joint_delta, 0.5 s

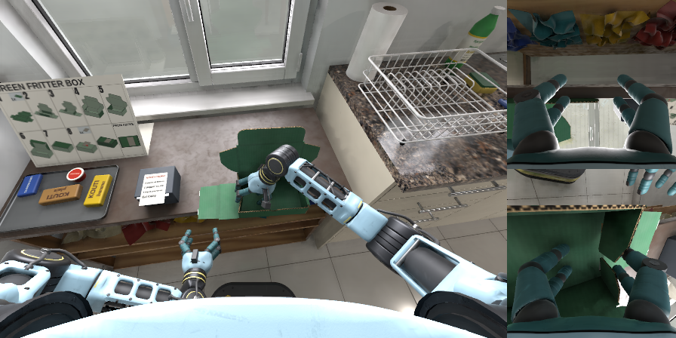R joints 30 17 -52 88 49 -77 -47, 429 15 773, -1 41 -91, -7 91 41, 61, tips 19 -38 131, 19 40 132, -19 40 131, -19 -39 131. L joints 26 42 -112 107 -47 -89 32, 309 168 717, 88 8 -46, -8 100 2, 69, tips 19 43 131, 19 -42 131, -19 -42 131, -19 42 131. Torso joints 709. Base. Head 0 56. Camera 120 1 1397, 56 0 -83, 0 -100 0

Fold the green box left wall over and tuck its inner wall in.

R493500501490503518487509t499491500i500500499m500499500r500495500 L509429511338453520576515t500507500i500491500m500491500r500508500 B500500500
